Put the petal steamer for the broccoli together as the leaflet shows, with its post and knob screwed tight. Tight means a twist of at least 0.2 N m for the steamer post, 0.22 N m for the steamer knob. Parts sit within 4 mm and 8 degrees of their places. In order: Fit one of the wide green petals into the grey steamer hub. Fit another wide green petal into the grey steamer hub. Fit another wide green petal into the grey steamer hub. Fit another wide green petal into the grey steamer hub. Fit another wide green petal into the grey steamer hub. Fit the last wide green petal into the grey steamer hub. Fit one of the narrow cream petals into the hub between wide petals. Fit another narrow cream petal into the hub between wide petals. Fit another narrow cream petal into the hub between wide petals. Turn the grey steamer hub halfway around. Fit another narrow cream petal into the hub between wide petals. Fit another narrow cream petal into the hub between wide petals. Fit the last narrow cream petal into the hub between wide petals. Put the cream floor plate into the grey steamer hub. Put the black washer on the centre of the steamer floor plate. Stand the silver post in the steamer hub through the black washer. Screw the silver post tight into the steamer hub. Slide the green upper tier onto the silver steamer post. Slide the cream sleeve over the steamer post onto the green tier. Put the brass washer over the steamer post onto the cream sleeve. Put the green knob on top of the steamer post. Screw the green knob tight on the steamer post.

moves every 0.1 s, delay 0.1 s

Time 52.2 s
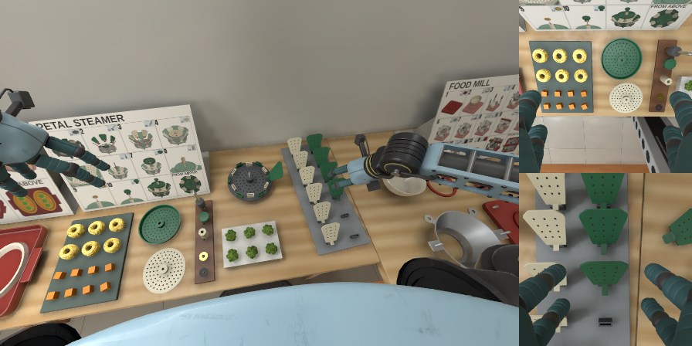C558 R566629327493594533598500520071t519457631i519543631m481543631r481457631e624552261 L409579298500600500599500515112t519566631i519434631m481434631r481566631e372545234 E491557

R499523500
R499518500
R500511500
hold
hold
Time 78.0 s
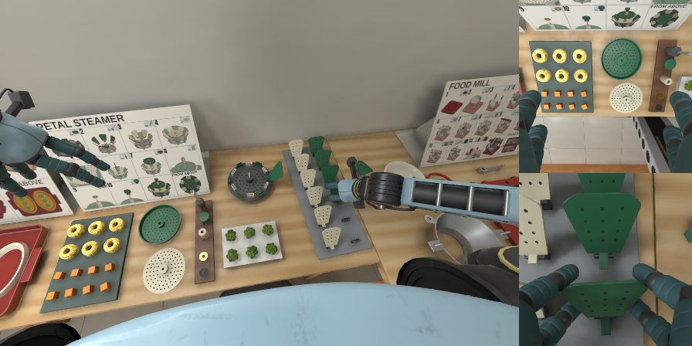C558 R565648328491588547598500518046t518469631i519531631m481529631r481471631e623558264 L409579298500600500599500515112t519566631i519434631m481434631r481566631e372545234 E491557

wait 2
R500498499
R500497499
R500494499
R501492499i500496499m500494499r500506499
R501490499t500501500
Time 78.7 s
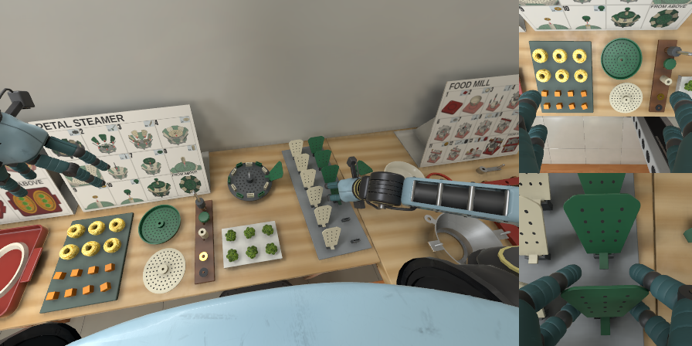C558 R567649331491588546598500519042t518471630i519529631m481529631r481471631e625560267 L411581300500600500599500516112t519566631i519434631m481434631r481566631e375546235 E491557

R501489499
R500491499t500504500i500495500m500494499r500506499
R500492499t500501501i500501501m500502501r500499501
R500500499t500500501r500497501
Rm500504501r500496501
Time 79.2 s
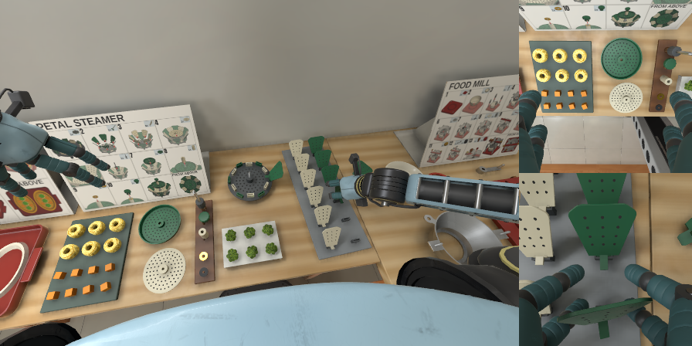C558 R565644328491588547598500518035t518474630i519525630m481525630r481475630e623556263 L409579298500600500599500515112t519566631i519434631m481434631r481566631e372545234 E491557

hold
Rm500501500r500499500
hold
Rm500499500
R500500500500500499500
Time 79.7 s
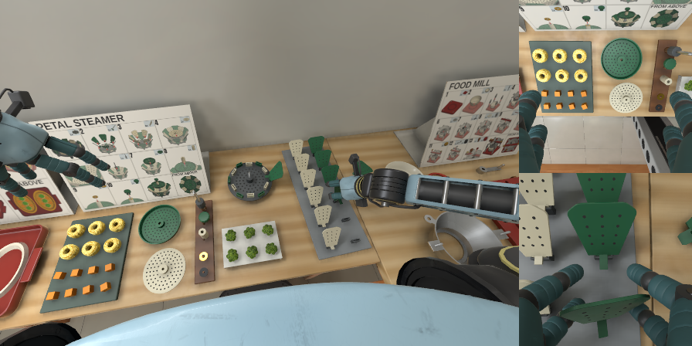C558 R565644327491588547598500518038t518473631i519527631m481528631r481472631e623557263 L409579298500600500599500515112t519566631i519434631m481434631r481566631e372545234 E491557

R500499500501501497500
R500499499501501496500
R500499499501501496500
R500500499501501495500
R501500499501501495500
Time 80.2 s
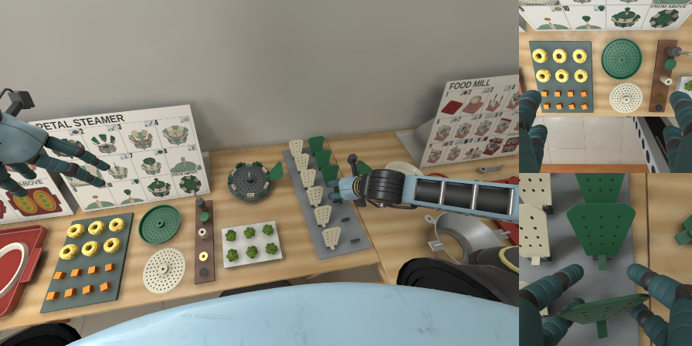C558 R565644328496588547598495517038t518473631i519527631m481527631r481472631e623558264 L409579298500600500599500515112t519566631i519434631m481434631r481566631e372545234 E491557

R501500499501502495500
R500500499501502495500
R500500499501501495500
R500500499501501495500
R500500498
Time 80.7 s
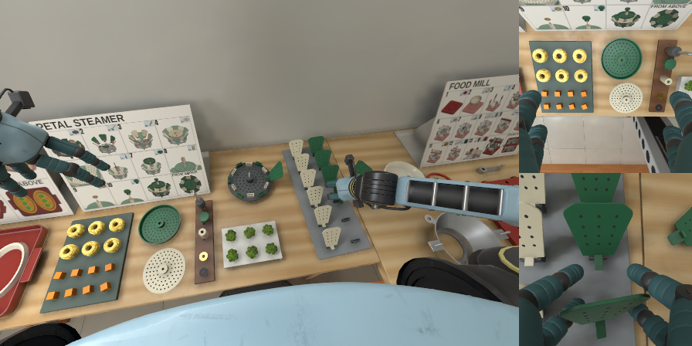C558 R566644328503587548598489515038t518473631i519527631m481527631r481472631e622560265 L409579298500600500599500515112t519566631i519434631m481434631r481566631e372545234 E491557

R500500498501501498500
hold
R500499499
hold
hold
